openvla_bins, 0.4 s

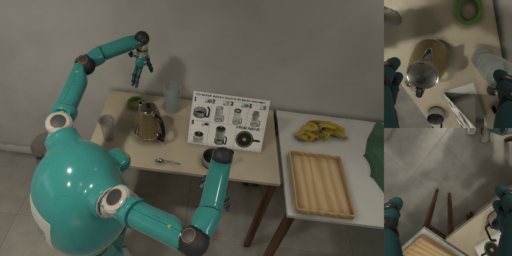R 85 261 1330, -8 69 72, -65 -58 48, 126, tips 0 -75 146, 12 74 147, -12 74 147. L -260 -272 1819, -7 68 72, 51 -60 62, 126, tips 0 75 145, 12 -74 147, -12 -74 147. Base. Camera 1469, 7 -69 -72

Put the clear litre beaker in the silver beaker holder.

128 128 128 128 128 128 255 128 128 128 128 128 128 128 128 128 128 128 128 128 128 128 255 128 128 128 128 128 128 128 128 128 211 92 136
